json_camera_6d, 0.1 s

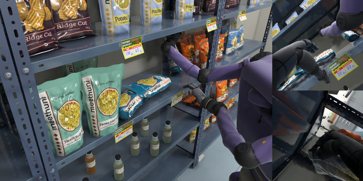R 257 -407 1484, -17 -68 72, 99 -8 15, 0, tips 21 35 105, 26 42 108, 7 42 108. L 293 26 1199, -50 16 85, 34 94 3, 83, tips 17 11 104, 26 -92 107, 7 -92 107. Camera 1547, -1 -89 -46
{"right": {"position": [0.257, -0.407, 1.484], "rotation": [0.045, -0.731, -0.681, 0.985, -0.080, 0.152], "gripper": 0.000, "thumb": [0.021, 0.035, 0.105], "index": [0.026, 0.042, 0.108], "middle": [0.007, 0.042, 0.108]}, "left": {"position": [0.293, 0.026, 1.199], "rotation": [0.796, -0.304, 0.523, 0.342, 0.939, 0.025], "gripper": 0.083, "thumb": [0.017, 0.011, 0.104], "index": [0.026, -0.092, 0.107], "middle": [0.007, -0.092, 0.107]}}

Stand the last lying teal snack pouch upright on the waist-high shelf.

{"right": {"position": [0.239, -0.408, 1.484], "rotation": [0.056, -0.732, -0.679, 0.977, -0.101, 0.189], "gripper": 0.000, "thumb": [0.020, 0.059, 0.093], "index": [0.026, 0.022, 0.093], "middle": [0.007, 0.029, 0.101]}, "left": {"position": [0.294, 0.026, 1.199], "rotation": [0.796, -0.304, 0.523, 0.342, 0.939, 0.025], "gripper": 0.083, "thumb": [0.017, 0.011, 0.104], "index": [0.026, -0.092, 0.107], "middle": [0.007, -0.092, 0.107]}}
